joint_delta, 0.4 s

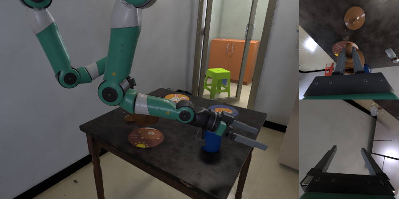R joints 74 -23 107 -3 -11 3, 97 -557 887, 25 -92 -31, 97 26 0, 80. L joints -32 5 105 -157 104 108, 214 -46 843, -14 -37 -92, 93 -36 0, 17. Torso joints 318. Base. Camera -527 -472 1245, 84 39 -39, 42 -91 0

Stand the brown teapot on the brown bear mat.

R499500499499500501500 L443483478503449514483 B500500500
